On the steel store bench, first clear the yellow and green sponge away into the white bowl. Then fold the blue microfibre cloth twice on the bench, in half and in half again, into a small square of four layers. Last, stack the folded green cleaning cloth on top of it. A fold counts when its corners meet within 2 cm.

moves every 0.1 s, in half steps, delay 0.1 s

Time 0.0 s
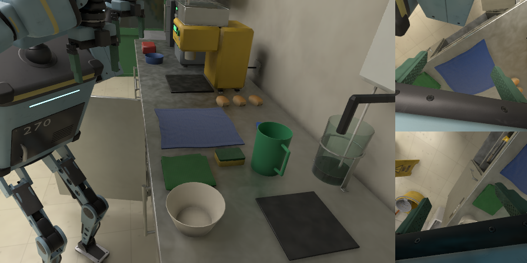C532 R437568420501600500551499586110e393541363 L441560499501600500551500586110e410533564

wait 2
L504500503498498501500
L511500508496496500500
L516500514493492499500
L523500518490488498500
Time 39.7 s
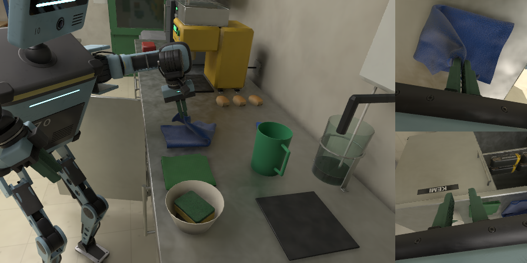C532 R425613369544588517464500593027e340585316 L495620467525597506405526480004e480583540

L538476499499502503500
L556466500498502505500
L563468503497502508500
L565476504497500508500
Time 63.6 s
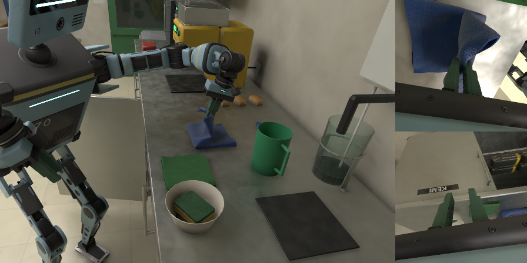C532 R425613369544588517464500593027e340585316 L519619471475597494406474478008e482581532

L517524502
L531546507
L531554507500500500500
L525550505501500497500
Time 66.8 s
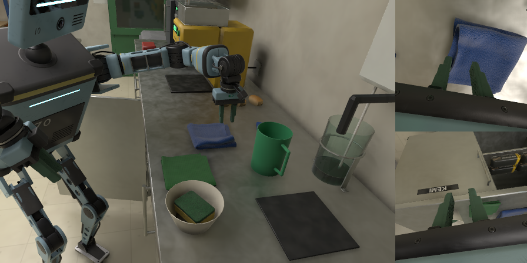C532 R425613369544588517464500593027e340584316 L536622470507600502403507477032e483578528

L537522575498500505500
L531528563497500504500
L523536549499500503500
L518540538499500503500
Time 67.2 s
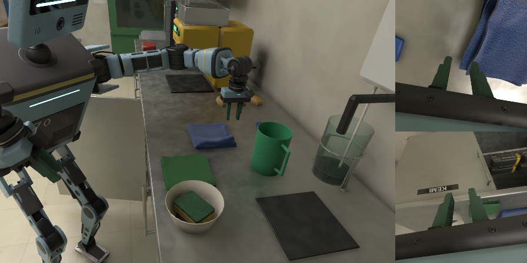C532 R425613369544588517464500593027e340584316 L544629487502600500403502477032e482582533

L511540530
L507524517
L501510506501500502500
hold
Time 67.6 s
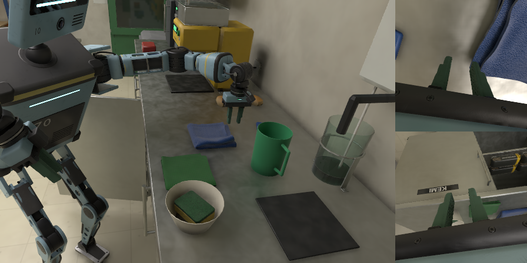C532 R425613369544588517464500593027e340584316 L546635492501600500403501477032e482585535

hold
L513508500
L524518499
L520526499
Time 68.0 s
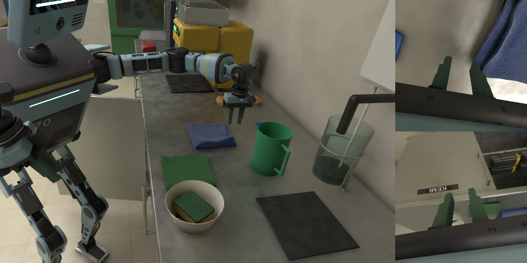C532 R425613369544588517464500593027e340584316 L548636492500600500403500477032e482586534

L508530498
L497520499
L490508498
L488502499
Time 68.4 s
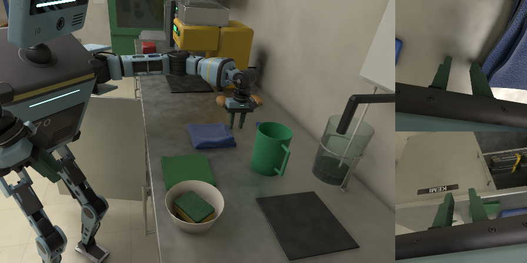C532 R425613369544588517464500593027e340584316 L549641492500600500403500478032e483588532

L488500499
L488500499
L490500498
hold
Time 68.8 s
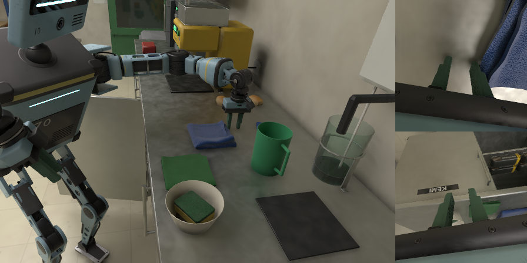C532 R425613369544588517464500593027e340584316 L546641491500600500403500478032e482588534

L497500499
hold
hold
L510484502
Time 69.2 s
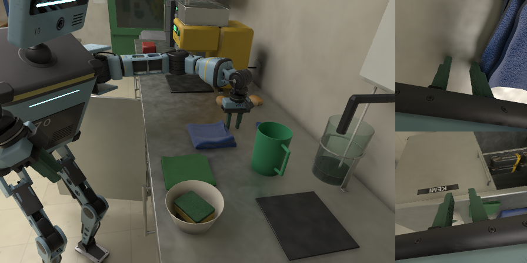C532 R425613369544588517464500593027e340584316 L546641491500600500403500478032e482588535

L515466499499500503509
L502454490497500511500
L484456481495500516513
L464472474494500523500
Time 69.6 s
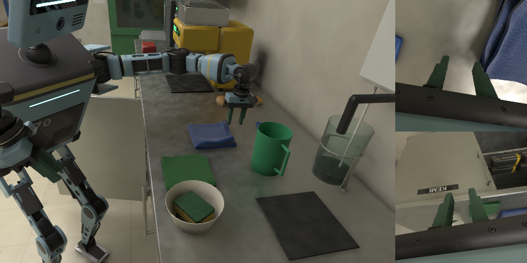C532 R425613369544588517464500593027e340584316 L547634490495600499403495477046e483586531

L452494469494500528500
L463516476497500520500e503502492
L482528487
L494532497
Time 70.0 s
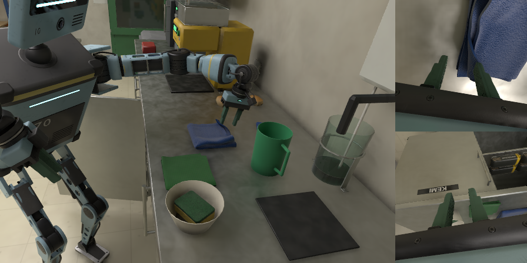C532 R425613369544588517464500593027e340585316 L539633485480598496405480477046e484585528

L496532500
L498522501
hold
hold
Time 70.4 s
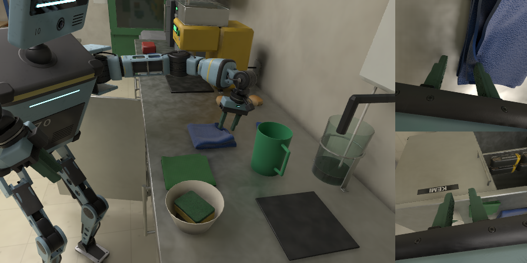C532 R425613369544588517464500593027e340585316 L538639485480598496405479478046e484587529

L500502500500500500479
hold
hold
hold
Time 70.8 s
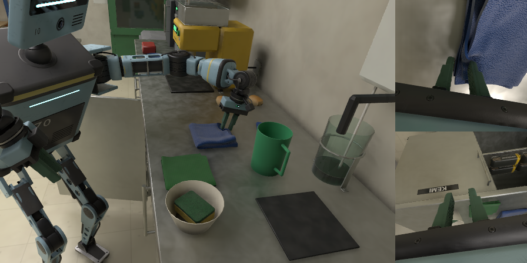C532 R425613369544588517464500593027e340585316 L538639485480598496405479478025e484587529

L502502499500500500475
hold
hold
L501504502
